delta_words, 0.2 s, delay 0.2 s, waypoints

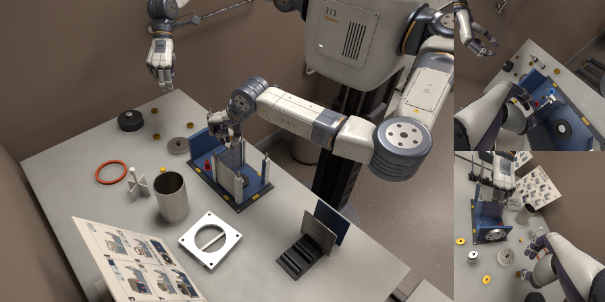R -202 581 879, 0 100 0, -10 0 -100, 28, tips 15 25 124, 23 69 125, 6 68 125, -10 41 66, -21 39 59. L -16 646 669, -2 99 -16, 61 -11 -78, 17, tips 15 -31 124, 24 -63 125, 6 -63 125, -10 -40 66, -21 -39 59. Base. Camera 1678, -2 71 70, 100 3 0

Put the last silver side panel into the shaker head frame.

R right 1 tipaway 0 open 1t500499500i500500500m499501500r500500500l500500500 L right 70 up 22 near 80 tipnear 1 ccw 30 close 1t500500500i500500500m500500500r500500500l500500499 B500501500
